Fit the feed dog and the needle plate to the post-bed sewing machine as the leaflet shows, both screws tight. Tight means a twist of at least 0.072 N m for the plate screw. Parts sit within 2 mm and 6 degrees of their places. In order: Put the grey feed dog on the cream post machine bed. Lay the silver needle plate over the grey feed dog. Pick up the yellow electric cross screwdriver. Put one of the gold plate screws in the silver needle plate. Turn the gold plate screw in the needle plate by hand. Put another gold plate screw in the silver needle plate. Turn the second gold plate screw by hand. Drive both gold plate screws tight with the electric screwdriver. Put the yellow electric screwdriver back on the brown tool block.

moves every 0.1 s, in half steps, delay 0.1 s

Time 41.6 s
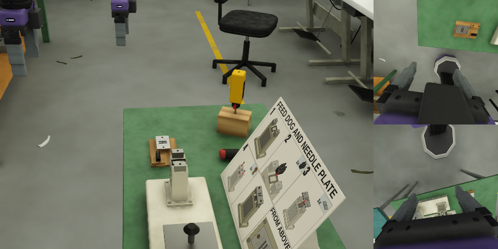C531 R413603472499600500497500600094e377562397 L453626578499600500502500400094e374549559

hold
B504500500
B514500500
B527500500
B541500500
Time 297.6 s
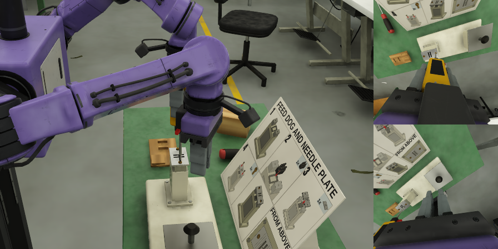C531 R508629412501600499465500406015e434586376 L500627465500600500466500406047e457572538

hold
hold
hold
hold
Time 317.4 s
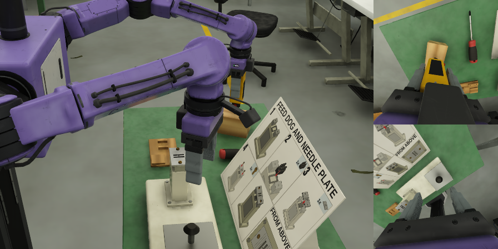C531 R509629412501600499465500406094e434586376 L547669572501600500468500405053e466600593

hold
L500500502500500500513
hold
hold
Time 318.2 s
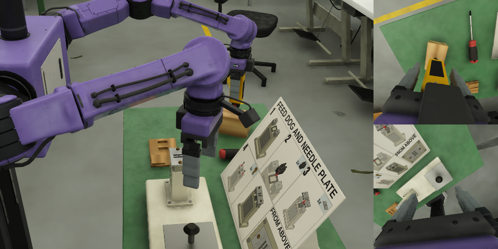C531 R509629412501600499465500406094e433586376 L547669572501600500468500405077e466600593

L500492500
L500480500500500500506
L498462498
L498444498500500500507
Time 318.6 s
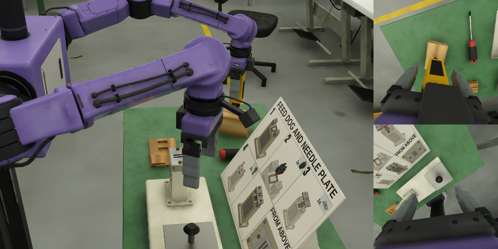C531 R509629412501600499465500406094e433586376 L547666572501600500468500405093e466599593

L498430498
L498420498
L500414500
L502410500
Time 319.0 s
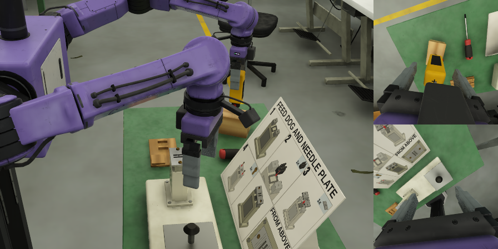C531 R509629412501600499465500406094e433586376 L547656571501600500468500405092e464594592

L502412502e497476488
L500418502
L490428503
L478436507
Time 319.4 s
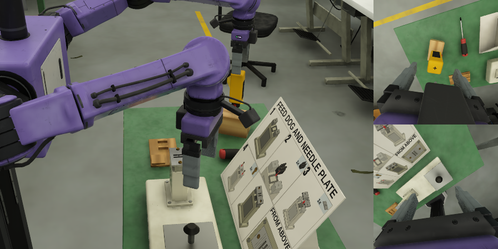C531 R509629412501600499465500406094e433586376 L547643572501600500468500405092e464590591

L461442512
R500498500 L445446517
L429452520
L417460523
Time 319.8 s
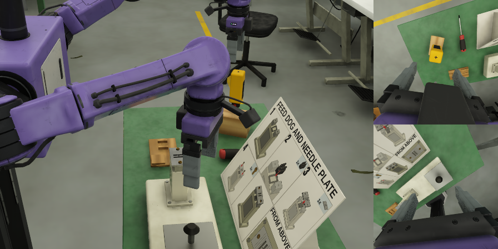C531 R509629412501600499465500406094e434586376 L540634574502600500468500405092e458584596

L409468523e430480572
L409474521
L419482518
L433488512
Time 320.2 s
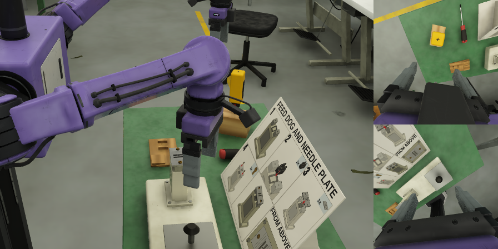C531 R509629412501600499465500406094e434586376 L527630577502600500468500405092e447581607

L454494507
hold
hold
hold
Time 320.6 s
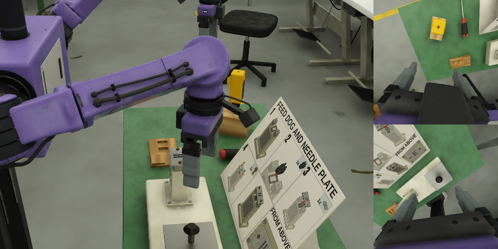C531 R509629412501600499465500406094e434586376 L521629578501600500468500405092e443581611

hold
hold
hold
L500500502
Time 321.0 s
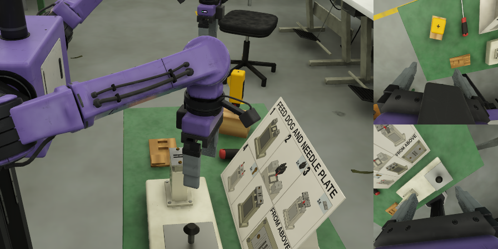C531 R509629412501600499465500406094e434586376 L521629578501600500468500405092e443581611

hold
hold
L500500502
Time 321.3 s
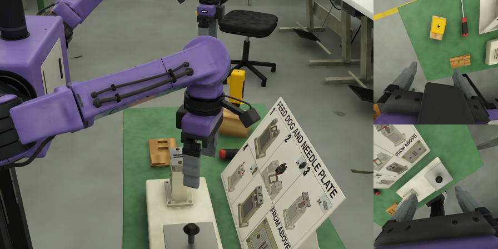C531 R509629412501600499465500406094e434586376 L521629578501600500468500405092e443581611

done
